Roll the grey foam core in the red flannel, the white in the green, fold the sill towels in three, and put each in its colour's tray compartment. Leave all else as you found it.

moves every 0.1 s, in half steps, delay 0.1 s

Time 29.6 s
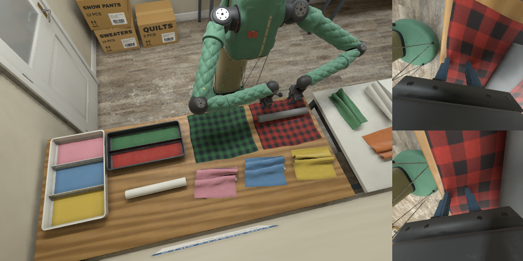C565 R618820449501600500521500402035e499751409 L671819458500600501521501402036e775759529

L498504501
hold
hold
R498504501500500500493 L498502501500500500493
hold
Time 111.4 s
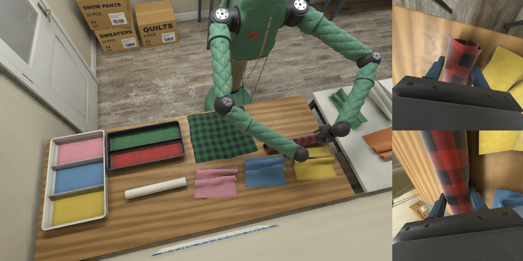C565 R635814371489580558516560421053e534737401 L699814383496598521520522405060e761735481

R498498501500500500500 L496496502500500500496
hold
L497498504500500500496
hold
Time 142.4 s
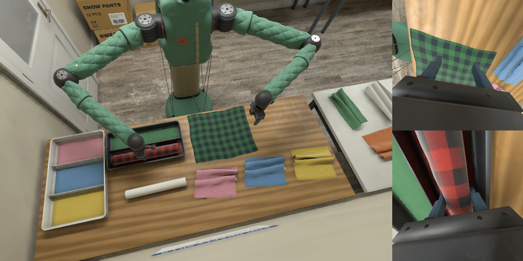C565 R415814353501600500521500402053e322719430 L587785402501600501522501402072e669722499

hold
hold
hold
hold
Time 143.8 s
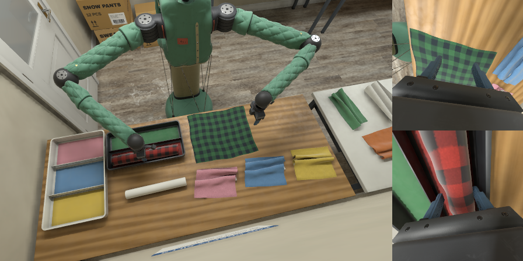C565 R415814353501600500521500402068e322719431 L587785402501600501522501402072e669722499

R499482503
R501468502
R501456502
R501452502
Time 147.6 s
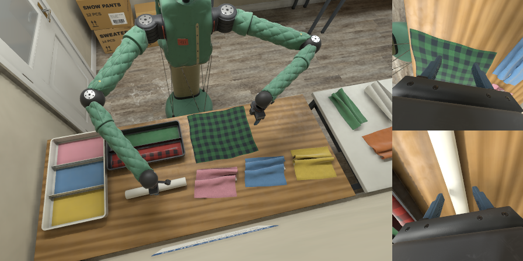C565 R439804300500600500523500403068e363720399 L587785402501600501522501402072e669723499

hold
hold
hold
R499502503
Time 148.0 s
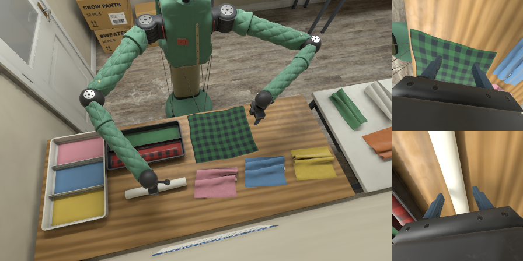C565 R439804300500600500523500403068e363720399 L587785402501600501522501402072e669723499

R498508505
R497518508
R496524511
R498530510
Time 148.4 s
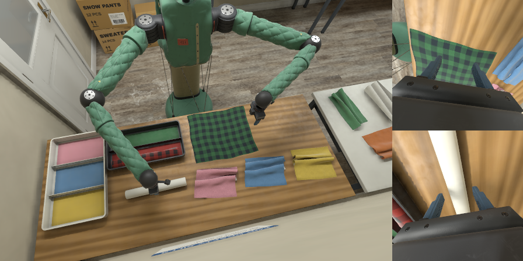C565 R439807301500600500523500403068e363721399 L587785402501600501522501402072e669723499

R497532508
R498530505
R497526504
R498520501
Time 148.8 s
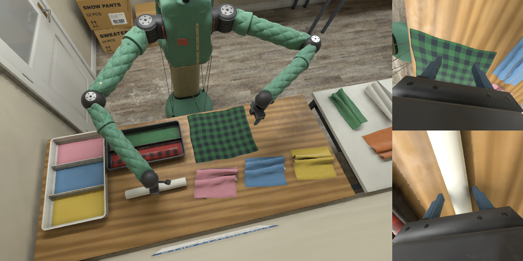C565 R438813302500600500523500403068e363724400 L587785402501600501522501402072e669723499

R498514501
hold
hold
hold
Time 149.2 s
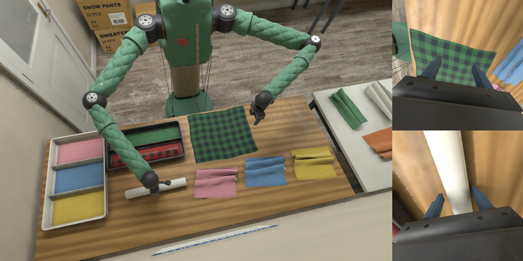C565 R438816302500600500523500403068e364726399 L587785402501600501522501402072e669723499

hold
hold
hold
R501496502
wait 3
R498496501500500500496
hold
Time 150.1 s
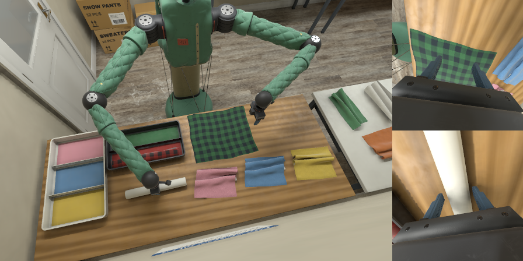C565 R439816302500600500523500403068e364725399 L587785402501600501522501402072e669723499

hold
R499498503499500498496
hold
R499498503500500500496
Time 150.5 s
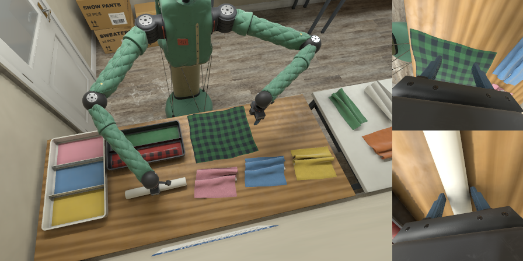C565 R439816302500600500523500403060e364725399 L587785402501600501522501402072e669723499

hold
R498496501500500500496
hold
R499496503500500500496
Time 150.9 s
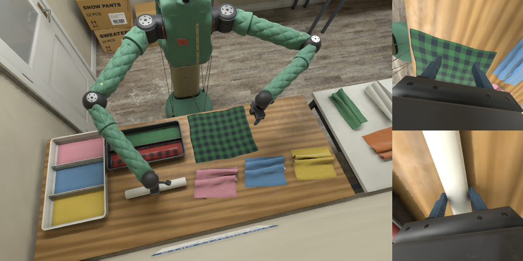C565 R439816302500600500523500403052e364725399 L587785402501600501522501402072e669723499

R499498503
R499498503500500500496
hold
R499498503500500500496
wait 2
R500484504 L500498504500500500496
R499466507e511488495 L499498507
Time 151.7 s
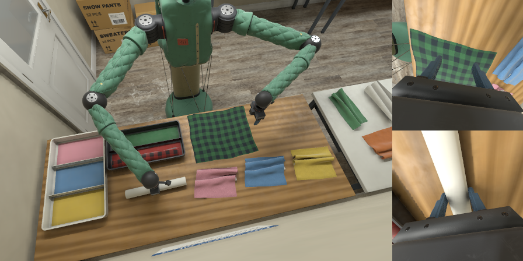C565 R439816302500600500523500403048e364725399 L587785402501600501522501402072e669723499

R500438509 L500496513
R501422513 L500496518
R511410519 L500500520500500500496
R526410528 L500498520
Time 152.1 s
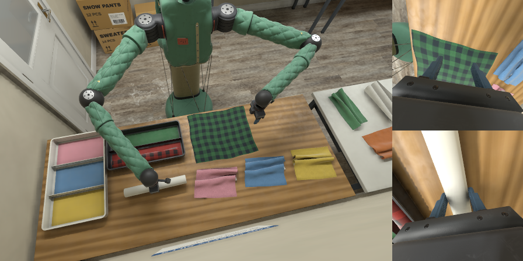C565 R439806303500600500523500403048e361720400 L588785404501600501522501402068e670722501

R549432543 L502500519500500500496
R565458560 L503500521
R572480570500502500500e521490488 L503500521500500500496
R572490570 L500500520e502500504
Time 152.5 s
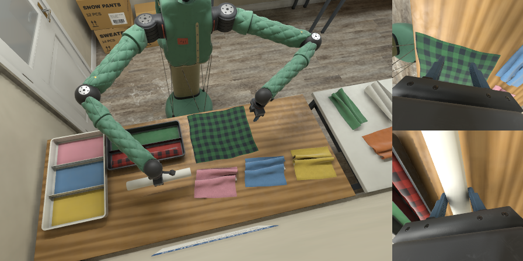C565 R450792313500600500523500403048e360713401 L588786409501600501522501402056e671723505

R574494574 L499500521500500500496
R573494572 L499496521
R577500575 L499500522500500500496
R577500575 L500500520
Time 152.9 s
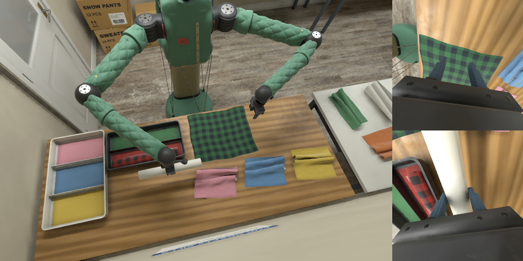C565 R463791326500600499522499402048e362712400 L588786412501600501522501402052e672722507

R574498574 L500500520500500500496
R575498575 L499500521
R571494573 L501498522500500500496
R572494570 L501498522
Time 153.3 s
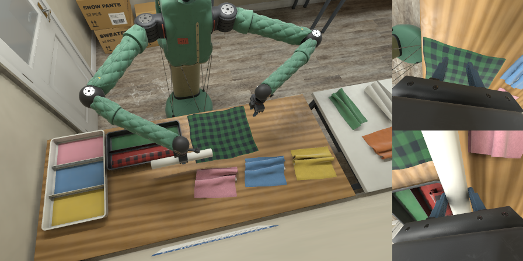C565 R479792341500600499522499402048e367712397 L589787416501600501522501402044e673722510

R576494573 L501498522500500500496
R573496572e556504478 L499498521
R574496574e558502477 L499498521
R571496573e561504478 L499498521
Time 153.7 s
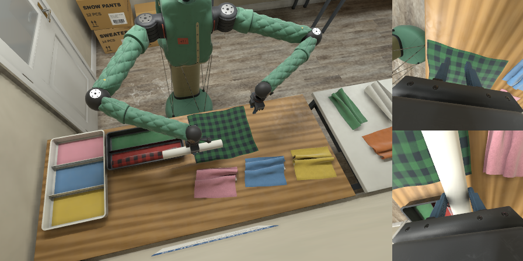C565 R497791357500600499522499402048e378712393 L589787420500600501522501402036e674722515

R572498574 L499498522
R571498571 L500496520
R572504574 L500498520500500500503e501496506
R575506575 L500498520e500494504
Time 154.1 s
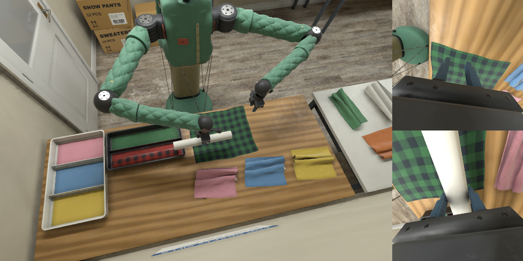C565 R510791370500600500522499402048e387712390 L590787424500600501522501402036e675722517

R573508576 L500498520500500500495
R568516579 L499500521
R561518580 L499498521
R556522582 L499498522
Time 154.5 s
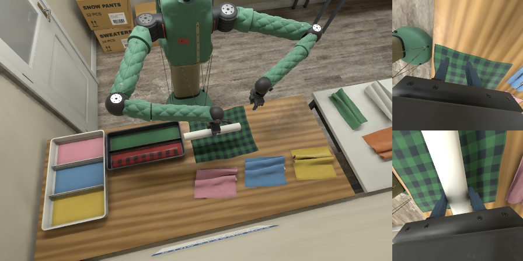C565 R525794385500600500522500402048e401714387 L590788428500600501522501402034e675721520

R551532582 L499498522
R548546575 L499498521
R532562549 L500498518
R515568522e534544502 L499500516
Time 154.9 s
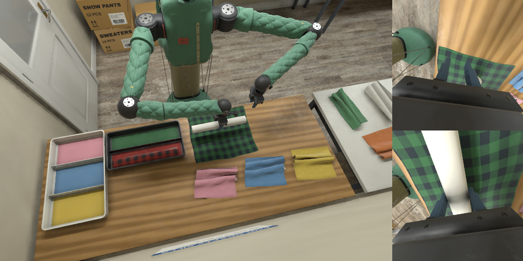C565 R537801402500600499522499402048e414720385 L591788432500600501522501402034e676721524

R503560505e519536502 L497498512
R499542503 L496498511
R498518501
hold
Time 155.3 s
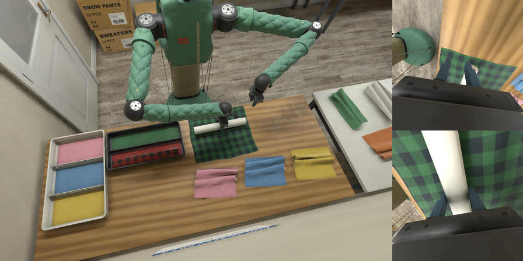C565 R539813404500600500522500402048e418726386 L591788434500600501522501402034e676721526

L499496503
hold
hold
hold
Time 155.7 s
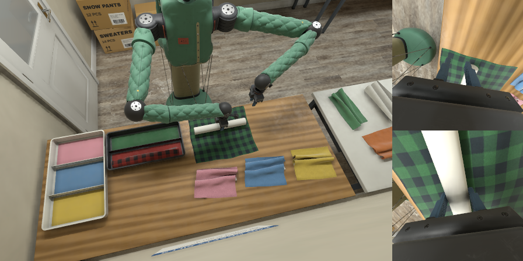C565 R539814404500600500522500402048e418727386 L591788434500600501522501402034e676721527

R498498501
R498500501
R499504503
R499504503
R499504503
R498504501
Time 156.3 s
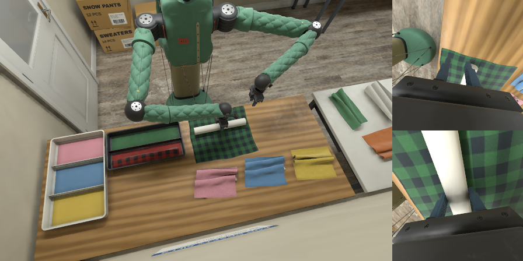C565 R539815404500600500522500402048e418727386 L591788434500600501522501402034e676721527

R496506502
R498496501
hold
hold
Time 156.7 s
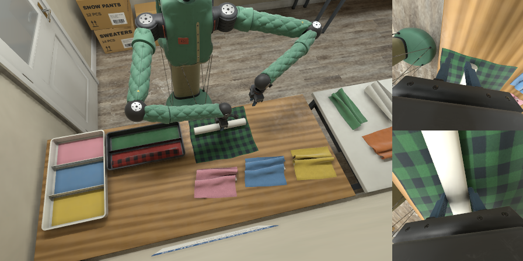C565 R539816404500600500522500402048e418728386 L591788435500600501522501402034e676721526

R496498502
hold
hold
R498498501500500500518
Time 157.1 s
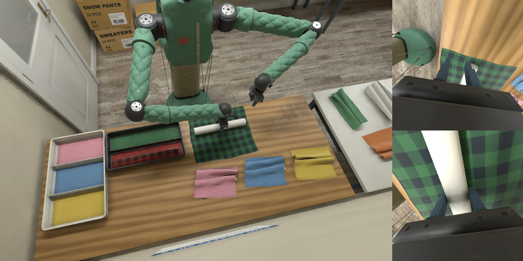C565 R539816404500600500522500402048e418728386 L591788434500600501522501402034e676721526

hold
hold
hold
hold
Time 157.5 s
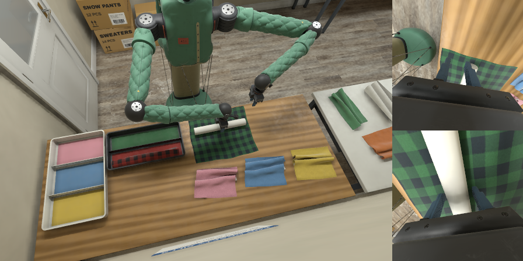C565 R539816404500600500522500402066e418728386 L591788434500600501522501402034e676721527

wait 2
R498492501
R498484501
R496474502500502500500
R497464504
R497456504
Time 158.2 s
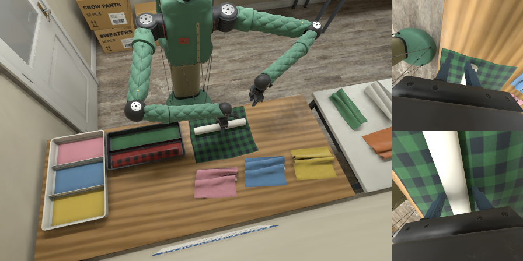C565 R539814404500600500521500402066e418726386 L591788434500600501522501402034e676721527

R496452502
R496458500
R496468502
R496482502
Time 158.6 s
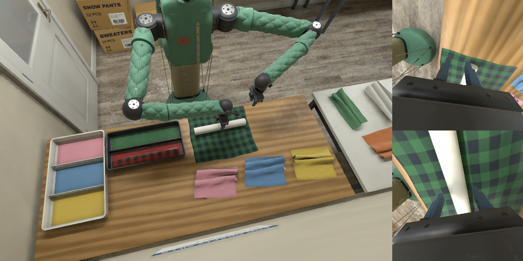C565 R539805404500600500521500402066e416722385 L591788434500600501522501402034e676721527

hold
hold
hold
hold
R488494508500500500496 L490500502500500500503
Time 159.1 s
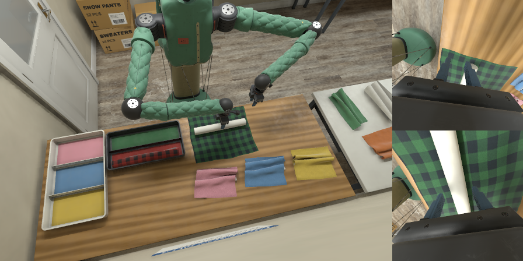C565 R539803404500600500521500402066e416721385 L591788434500600501522501402034e676721527

R476494515 L479506503
R459492521500500500496 L462512504500500500496
R446490525 L450518506
R435486530500500500496 L441524506
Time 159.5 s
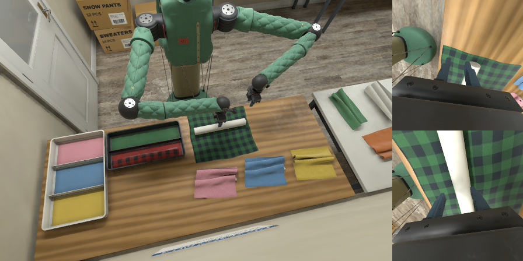C565 R532802408500600500521500402058e410720386 L585791435500600501522501402032e675723521

R427488534 L436528505
R426496539500500500496e440496508 L434530504
R429506542e445502510 L435534506e482526438
R437520545500500500496e454514510 L442540507
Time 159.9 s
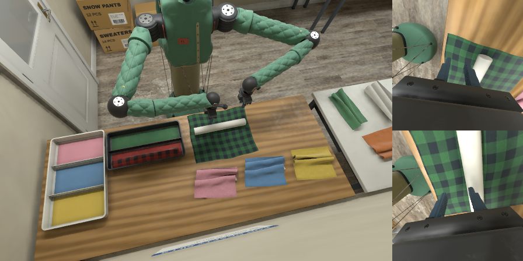C565 R519801414501600500521499402050e400719387 L573797436500600501522501402032e673727513

R446534545e465524510 L449544508
R456544543503500501496 L461550507
R464546537 L474550506
R475536527500500500496 L484538503
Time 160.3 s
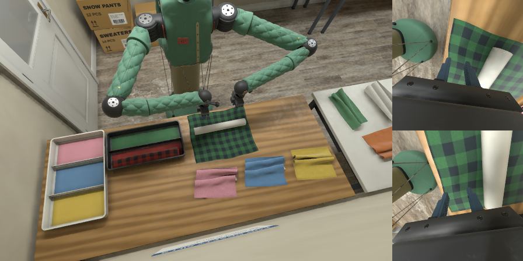C565 R509809422500600500521500402042e391722389 L564807437500600501522501402032e670732504

R482524522 L488526503
R489510514500500500496 L493510503
hold
hold
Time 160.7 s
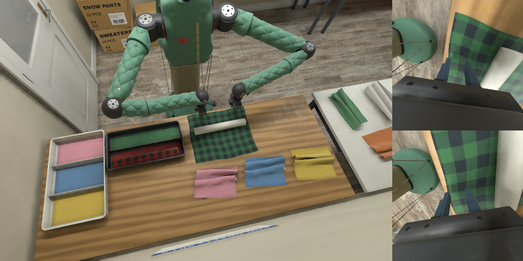C565 R506813426500600500521500402034e389727390 L563812437500600501522501402032e668736502

L498498501
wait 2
R498500501500500500503 L498500501
R498504501 L498506501
R497512504 L498512501
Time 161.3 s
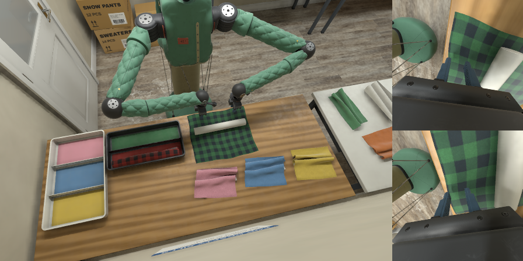C565 R506814426500600500521500402034e389727390 L563812437500600501522501402032e668736502

R497516504500500500496 L498516501
R497518504 L498520501
R497518504 L498520501
R497514504 L496516500
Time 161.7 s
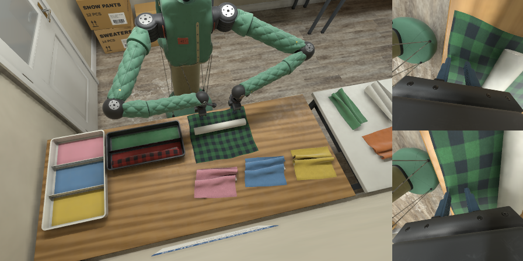C565 R506817426500600501521501402033e389729390 L563817437500600501522501402032e668738502

R497508504 L496508500
R499502503 L496502502
R499500503
R499498503499500498503 L498498501
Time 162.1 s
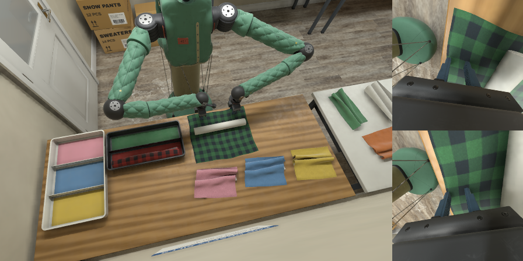C565 R506819426500600501521501402033e389731391 L562819437500600501522501402032e668739501

hold
hold
R498498501500500500495
hold
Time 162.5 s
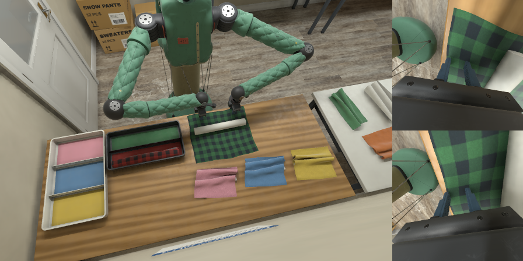C565 R506819427501600500521500402036e389731391 L562819437500600501522501402032e668739501

hold
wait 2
R496500502 L498500501
R498502501 L498502501
R498504501 L497504504
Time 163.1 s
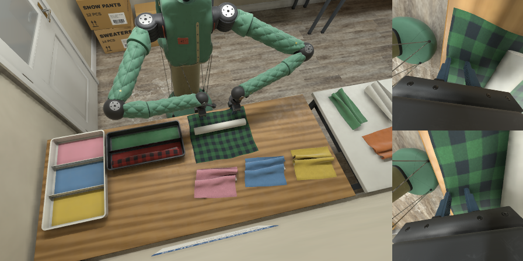C565 R506820426500600500521500402031e389731391 L562819437500600501522501402032e668739501

R498504501 L497502504
R497504504 L498502501
L498504501
hold
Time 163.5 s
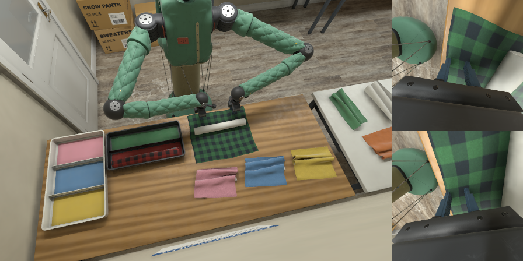C565 R506820427501600500521500402031e389731391 L562820437500600501522501402032e668740501

R498504501
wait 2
R498502501500500500495 L498502501500500500495
hold
L498502501499500498495
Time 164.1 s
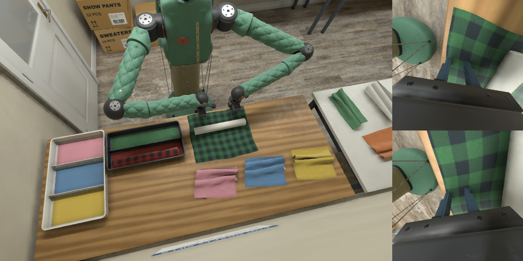C565 R506820426500600501521501402027e389731391 L562820437500600501522501402027e667740501

R496502502498500501495
L499502503500500500495
R498502501500500500495
L498502501500500500495
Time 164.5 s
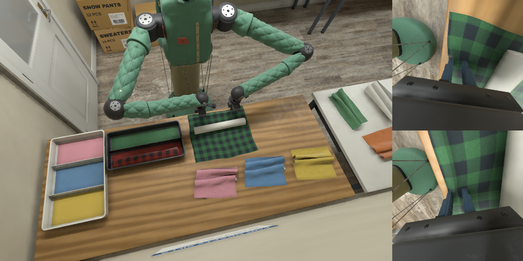C565 R506820426500600500521500402017e390731391 L562820437500600501522501402020e667740501

R498502501500500500495
L498502501499500498495
R496502502497500499496
L498502501500500500497
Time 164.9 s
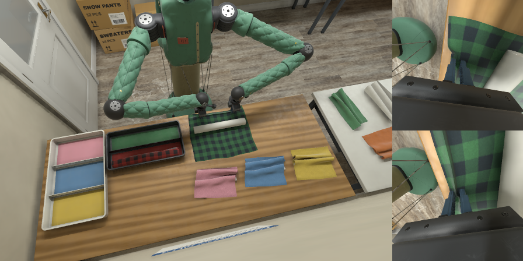C565 R506820426500600501521501402013e390731391 L562820437500600501521501402012e667740501

R496502502500500500497
L498502501500500500497
R498504501500500500497
hold
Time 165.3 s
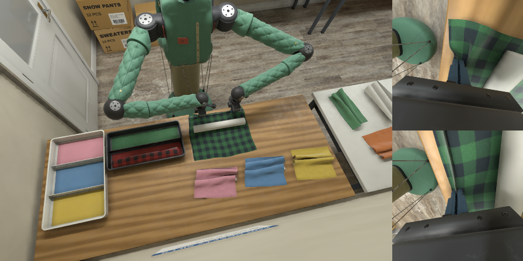C565 R506820427500600500521500402003e389731391 L562820437500600501521501402003e667740501

R498502501
R498502501500500500505 L498502501498500501497
hold
hold
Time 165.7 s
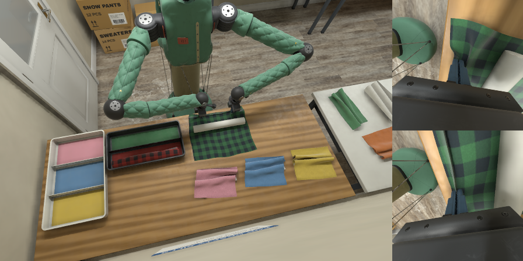C565 R506820426500600500521500402002e390731391 L562820437500600501521501402002e667740501

L498502501499500498505
hold
hold
hold
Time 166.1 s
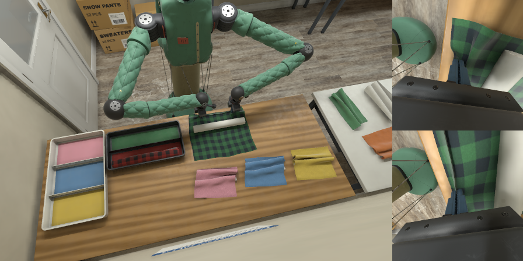C565 R506820426500600500521500402002e390731391 L562820437500600500521500402003e667740501

hold
R498498501 L500496500
R497490499 L501490497
R498480496 L500480496
R497470495 L500472496
R498464492 L501466493502500499500
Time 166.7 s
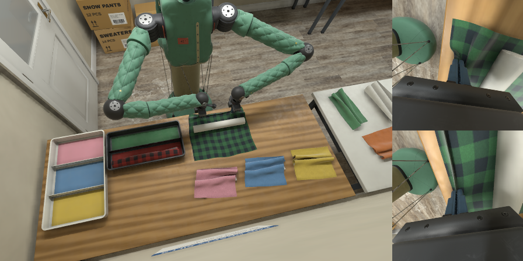C565 R506819426500600500521500402002e389731391 L563818436500600500521500402002e668739501

R499462489 L502464490503500501500
R500462485503502501500 L502462486503500501500
R502464481505500502500 L504464485504500500500
R501466479507500501500 L504468480507500501500
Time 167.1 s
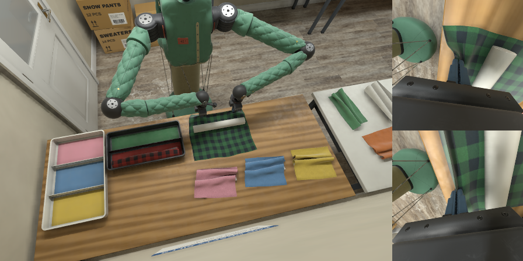C565 R506812423500600501521501402002e388726390 L563811434499600502521502402002e668737501

R501468479507500501500 L507472477509500500500
R501472478510500502500 L506472475512500501500
R502476475511500504500 L503474474512500501500
R503480472513500505500 L505478473514500502500e489490467
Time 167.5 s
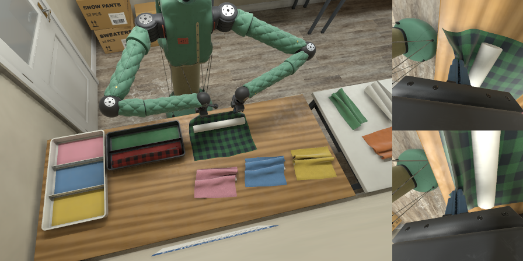C565 R507805419499600507521507402002e387723390 L564806429498600508521508403002e667735498

R504484471515500504500 L506480471514500502500
R504486471517500503500e510498498 L507482468517500503500
R505486469517500503500 L507486468519500502500
R504490467520500504500 L508492470519500502500
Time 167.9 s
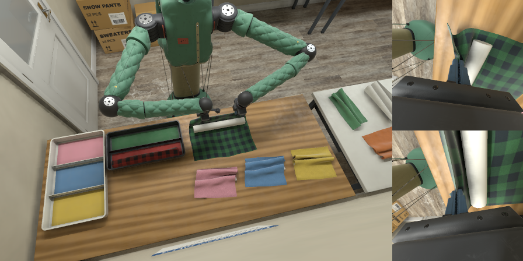C565 R508802413497598517520517404002e387722390 L566802423496598518521518404002e665733492

R503496468522500505500 L508496470520500504500
R503500468522500505500 L508500470521500503500
R504504470522500505500 L506504471523500502500
R501510473525500506500 L503508472526500503500
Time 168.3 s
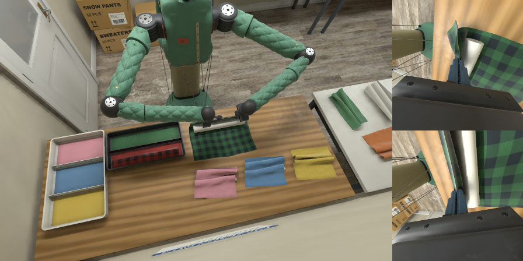C565 R510801405494594533519534408002e390724390 L568801415493594534520535408002e661734484

R501514473527500505500 L503510474527500505500
R501516478527500505500 L503514479527500505500
R500516482528500507500 L503514483527500505500
R499518487525500506500 L501516488524500504500
